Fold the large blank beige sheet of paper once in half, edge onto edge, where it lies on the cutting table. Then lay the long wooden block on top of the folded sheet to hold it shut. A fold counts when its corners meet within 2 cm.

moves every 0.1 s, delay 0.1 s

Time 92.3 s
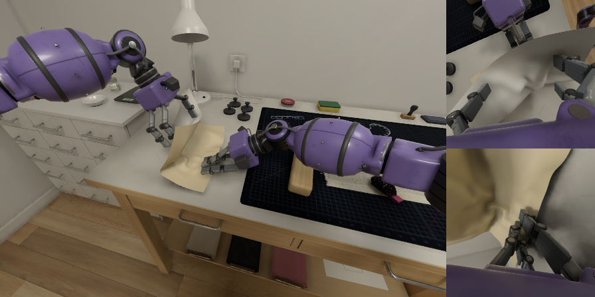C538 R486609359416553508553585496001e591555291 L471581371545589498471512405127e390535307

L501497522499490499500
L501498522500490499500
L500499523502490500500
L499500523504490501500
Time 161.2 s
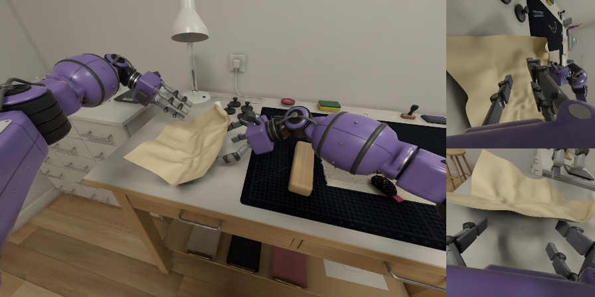C538 R500599371418553524527498596128e597561286 L463583403581559495558419495025e413545322

L516522495499499499500
L514521495
L508513497
L503504499
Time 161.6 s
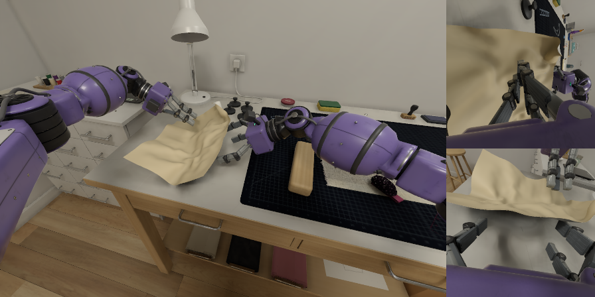C538 R500599371418553524527498596128e597561286 L470592401581558495558419497003e411549321

hold
hold
hold
L502511499500500499500
L504521499
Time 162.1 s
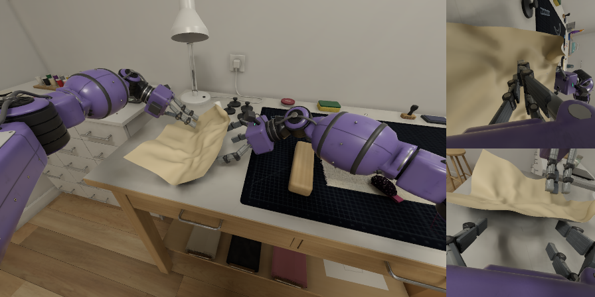C538 R500599371418553524527498596128e597561286 L470593401581558495558418496003e411550321

L504524499500500499500
L503520500
L503518499500500499500
L504516499
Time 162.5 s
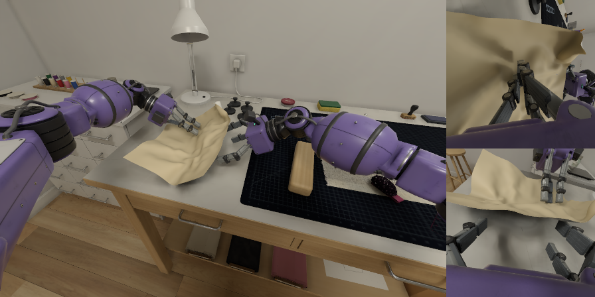C538 R500599371418553524527498596128e597561286 L472602401582557495556418496003e413555321

L503515499
R498499501 L502513499
R489493504500499500500 L501508499
R479487506 L501504500
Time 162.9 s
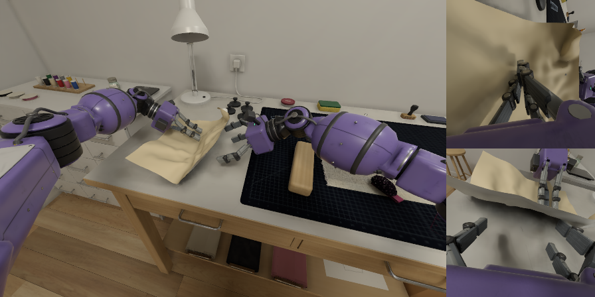C538 R499599372418553524527498596128e595561287 L473608401583556495556417496001e414557321

R472485508501499499500
R472487508502499499500
R472489507503499499500e481489513
R472492507503499499500 L500501500
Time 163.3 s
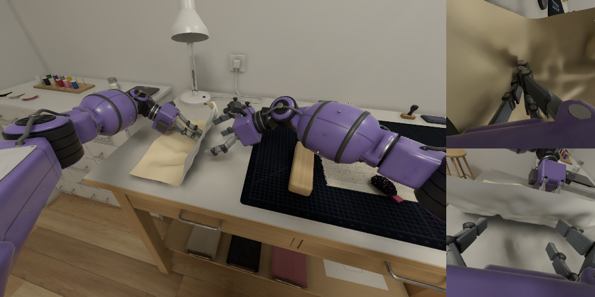C538 R488593375418553523525496597128e587557293 L473608401583556495556417496001e414557321

R472495507504499499500
R473500507504499499500
R474502507504498499500
R477503506503498499500
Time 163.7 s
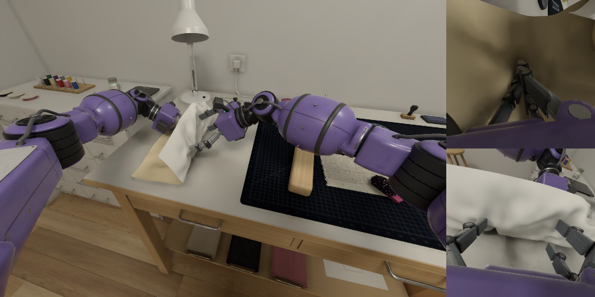C538 R476592378419553524523490597128e578556298 L473608401583556495556417496001e414558321

R486502504
R495501502501500500500
hold
hold
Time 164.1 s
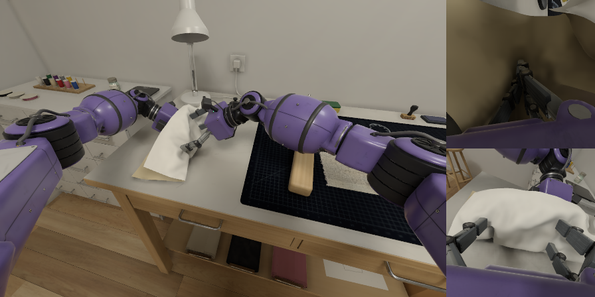C538 R471592379419553524521488597128e574556299 L473608401583556495556417496001e414558321

hold
hold
R501500500
hold
R501500500
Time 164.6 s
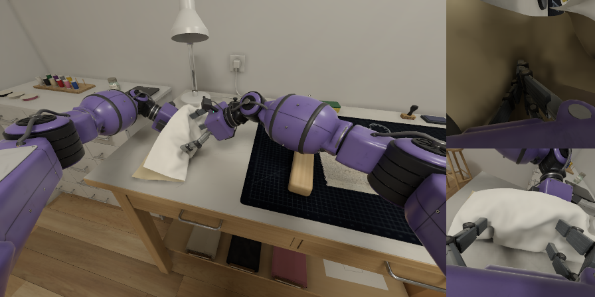C538 R471592379419553524521488597128e574556299 L473608401583556495556417496001e414558321

hold
hold
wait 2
R497504501503504499500 L500496500
R493507501506507498500 L499491500
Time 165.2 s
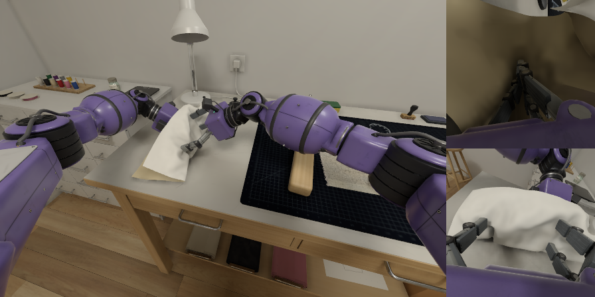C538 R471593379420553527523486596128e575556299 L473608400583556495556417497001e414557321

R491507500505505498500 L492488500500499500500
R491506501 L483489500500498500500
R488506502500497500500 L473493501500497500500
R486507504500494500500 L467496500500496500500
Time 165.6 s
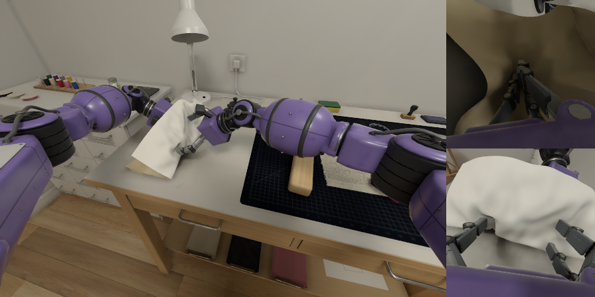C538 R466596380421553532525481595128e573556300 L466604401583556497556417498003e409555320

R486508504500494500500 L462497499500495500500
R487508503499495500500 L460496499500495500500
R489506503499496500500 L459497498500496500500
R492505503499497500500 L460498497500496500500e487494492
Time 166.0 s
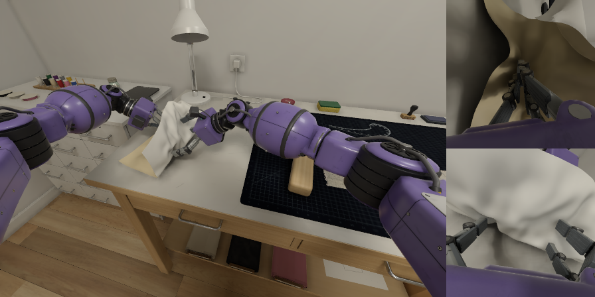C538 R461599382419553524517482597128e564560301 L449602400582556503556417502003e402553315

R495504502 L462498497500495500500
R497503500 L464496496500496500500
L469496495500497500500
L475496496500497500500
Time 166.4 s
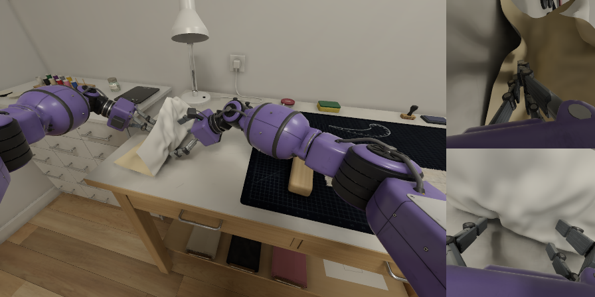C538 R459600382419553523516483597128e561561302 L433601399582556508556417505003e396552312

L486497498
L496499499
L501500500
hold
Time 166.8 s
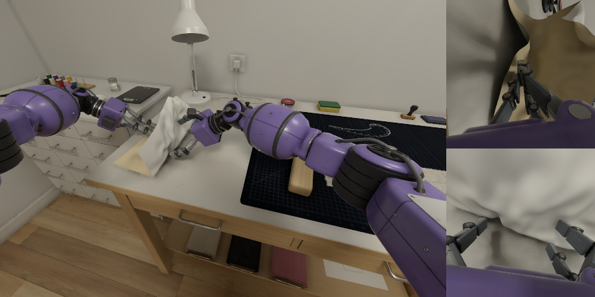C538 R459600382419553523516483597128e562561302 L430600398582556509556417506003e395551311

L500500500
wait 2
L499505500500499500500
L498512499500497500500
R506498497 L497517499500495500500
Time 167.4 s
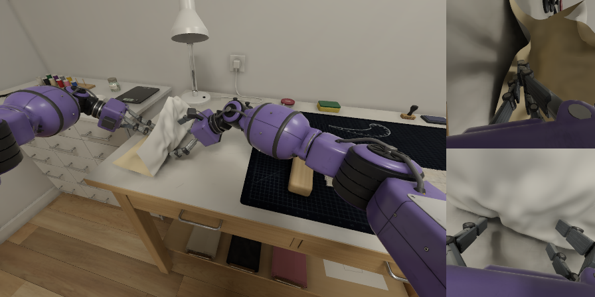C538 R459600382419553523516483597128e562561302 L429603398582557511556417507003e394552310

R514496493499501501500 L496517499500495500500
R521494491 L498512499500497500500
R522494490499501501500
R521494491499502500500 L509503498500499500500
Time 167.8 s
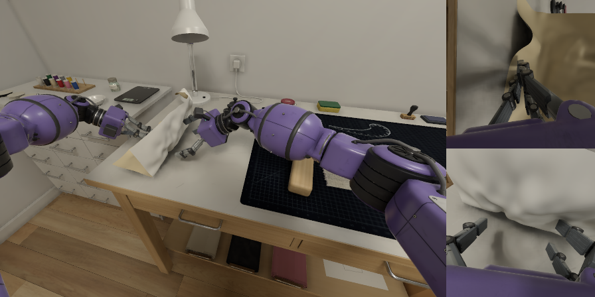C538 R467598378418553524518484597128e572560299 L428607398581556515555417510002e391553307

R522495491498503500500 L518502496
R523494492498503501500 L524501493500499500500
R524495492499504501500 L526500492500498500500
R524496492499504500500 L526500492
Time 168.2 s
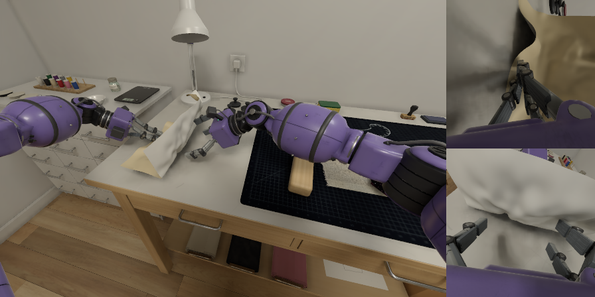C538 R477596375420553528524486596128e583558295 L438608395581556517555417511002e387551303

R523496493498504500500e523490490 L525500493500498500500
R516498495e516492493 L517493495
R507498498 L506484498500500500519
R500500499500500500500 L496475502500503500500
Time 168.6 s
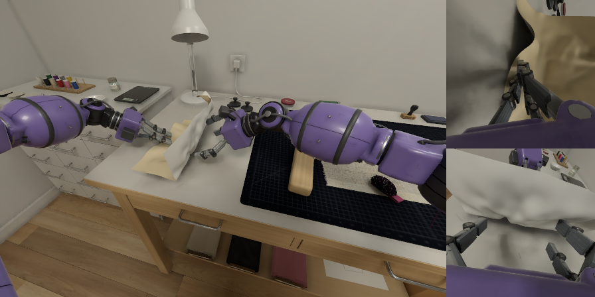C538 R484594372421553530528488595128e590554292 L445604393581556518555417512003e384547301

L491472502500505500537
R500501500 L491471502500507500500
L491472502501508500540e509493509
L493477501505511499540e511496512
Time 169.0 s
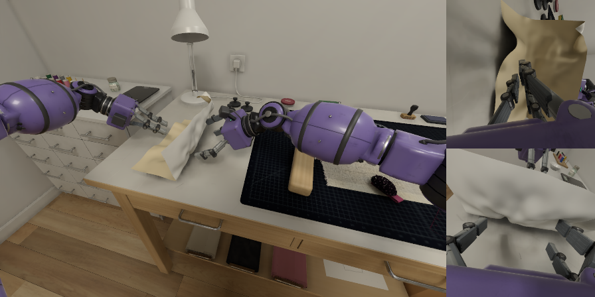C538 R484594372421553530528487595128e590554292 L441592394582557511556418506023e387544304

L495483498510515499540
L498492495516520499528
L501499492522524498522
L502503491526527498500
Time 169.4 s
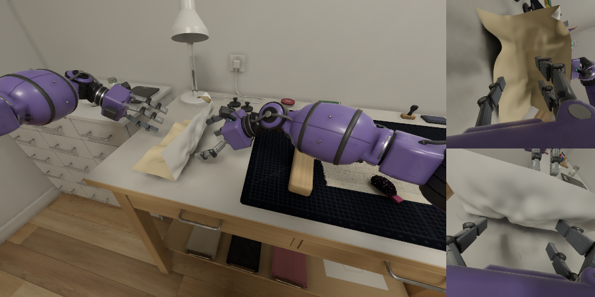C538 R484594372421553530528487595128e590554292 L440588391584554499551419471079e391546308

L503504490527528498521
L504505490527529498500
L503505490528529497521
L503506490528528497500
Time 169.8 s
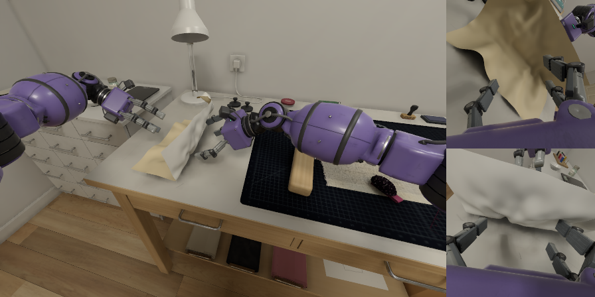C538 R484594372421553530528487595128e590554292 L441590387583554485525441424106e397550312

L503506489528528498521
L503505489528529498500
L503504490527528498500
L502504493519520499500
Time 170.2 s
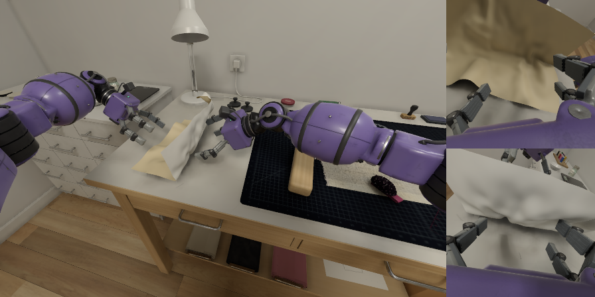C538 R484594372421553530528487595128e590554292 L442592383577559475485478404127e399550314

hold
hold
L500500500500500500500
hold
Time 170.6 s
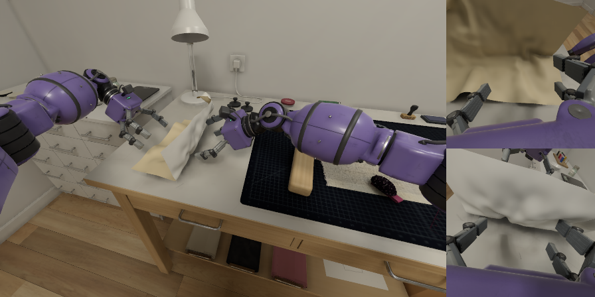C538 R484594372421553530528487595128e590554292 L443592382575561473478485404127e399550314

hold
R500496501501500499500 L498509497499501499500
R500491501504500499500 L497522492499503499500
R499489501506499498500 L497529491499504499500
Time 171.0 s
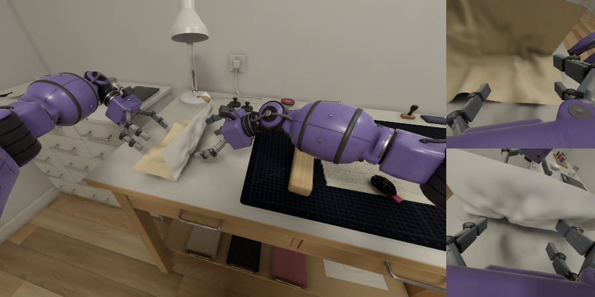C538 R484593372421553531528485595128e590553292 L442597380575560471475485404127e400552314

R500489501505499498500 L497527492499503499500
R500491500503499499500 L498522495499502500500
R499496500502500499500 L499518497
R491499502502498499500 L500512498
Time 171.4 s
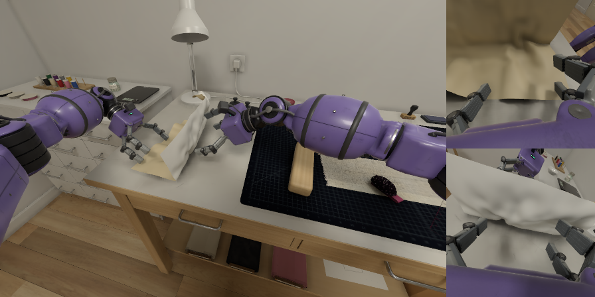C538 R484589373422553534526479594128e591550292 L441606378574559468472484405128e402557314

R480499506502496499500
R472501508502494499500
R470501509502494499500 L499507500
R472504508502494499500
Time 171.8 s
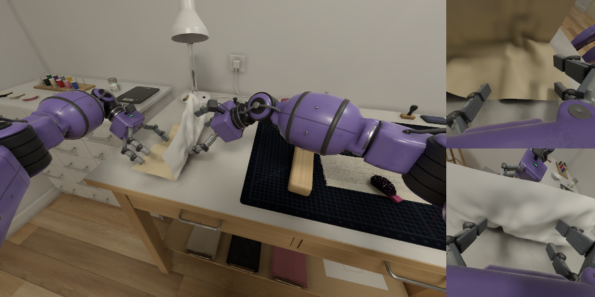C538 R473589375420553529518475595128e581553297 L441607378574559468472485405128e401557315

R474505508501494500500
R475508508499495500500
R476510507498496500500
R480512506496497500500
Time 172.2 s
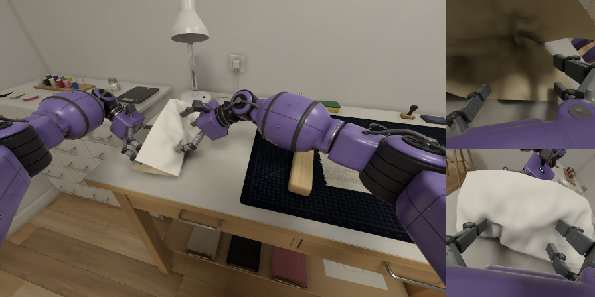C538 R462592378418553522510476597128e568557301 L441606378574559468472485405128e401557315

R484514506493499499500
R489516505489501498500
R492517504486503498500
R495513504489503498500
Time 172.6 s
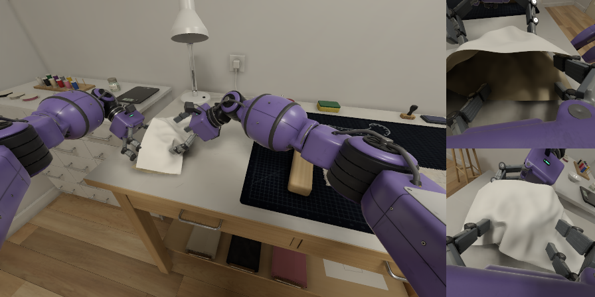C538 R458598380419557513510492599128e556558304 L441607378574559468472485405128e401557315

R497506503495502499500
hold
hold
hold
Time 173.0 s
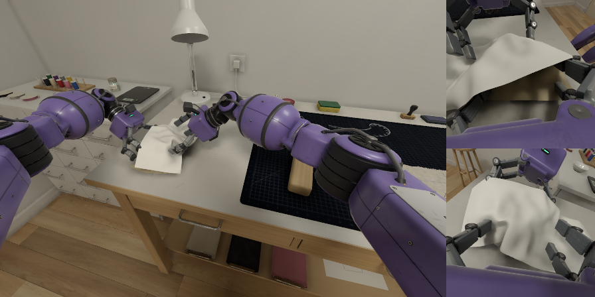C538 R457600381420559511511496599127e553558304 L441607378574559468472485405128e401557315

hold
hold
R494504501496502500500
R490507502492503501500
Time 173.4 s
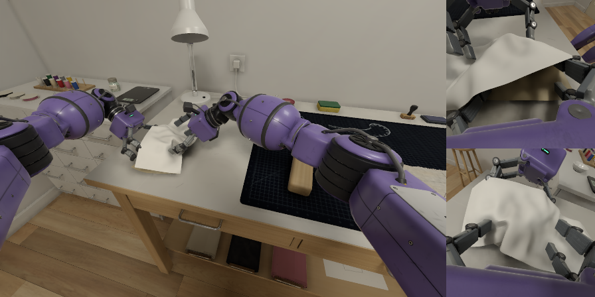C538 R456600381420559511512498599127e552558304 L441607378574559468472485405128e401557315

R488510502491503501500
R491511502492502501500
R494508501495501501500
R497506501497502500500
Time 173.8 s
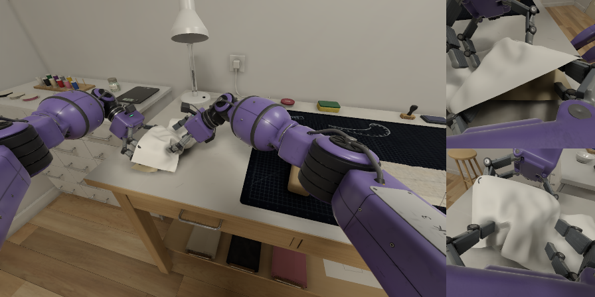C538 R454602381419559507514508599126e545559304 L441607378574559468472484405128e401557315

R503505501498506500500
R509505500497509500500
R514504501496512501500
R515505502496512501500 L499507500499500501500
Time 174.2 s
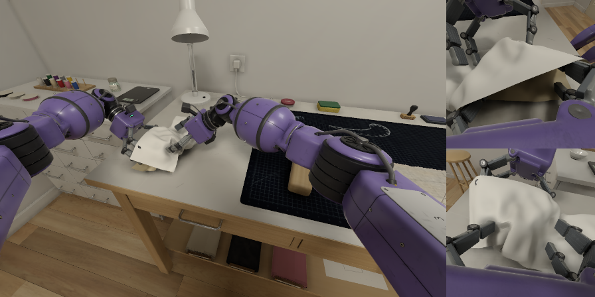C538 R455602381420558514524510596126e554559304 L441607378574559468471485406128e402558315

R514506502497509500500
hold
hold
hold
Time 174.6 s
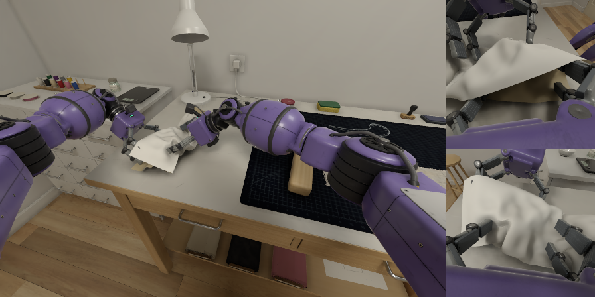C538 R458602381420558519530510595127e559558303 L441607378574559467470485406128e402558315

hold
L497501501
L495496501500498501500
L486494498501497501500
L477495495502497501500
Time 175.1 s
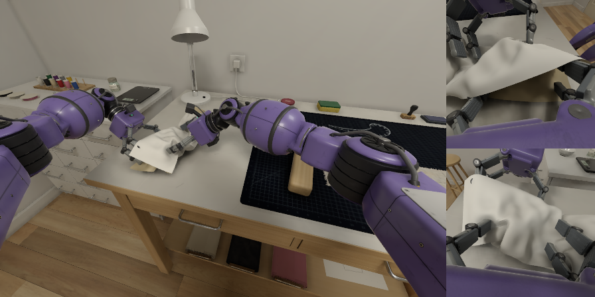C538 R458602381421558519531511595127e559558303 L440606377574560468472485405127e399556313

L472497494502496502500
L471497495502496502500
L473495495501497503500e486488491
L477490497501498503500
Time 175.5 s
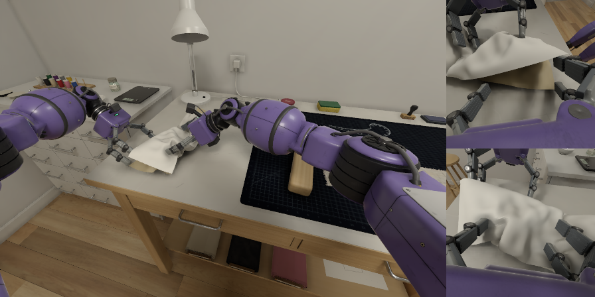C538 R459602381421558520531511594128e559558303 L428604375573563474477487403127e391552307

L485482499501499503500
R501504500 L493477500500499503500
L502474503499499503500
L510473507499500503500
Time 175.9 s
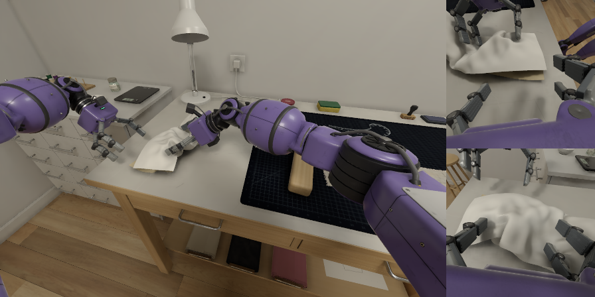C538 R459602381421558520532511594128e559558303 L422596374571566477480487403127e389546306

L518477510500501504500
L521482512501501503500
L514491508
L504498503
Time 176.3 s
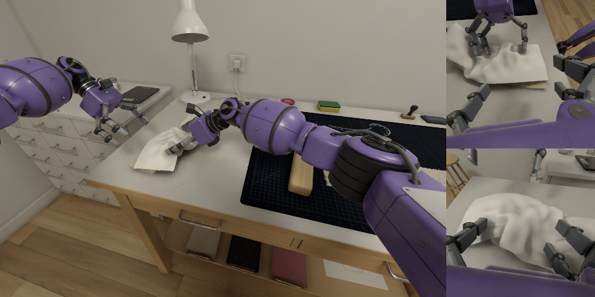C538 R459602381421558520532511594128e559558303 L430586378568570476480487403127e392543309

L499500500500500500500
hold
hold
L508513499501506499500
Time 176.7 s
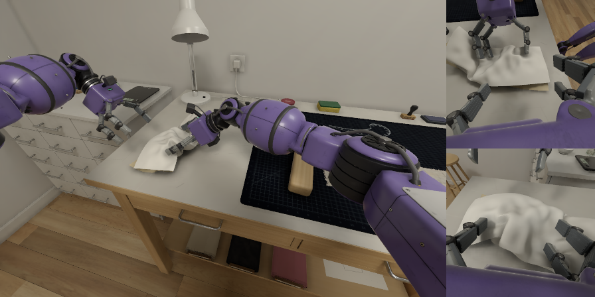C538 R459602381421558520532511594128e559558303 L430586379567570476480486403127e392543309

L515525498502511499500
L517529498502512499500
L512525498501509500500
L508522498500506501500
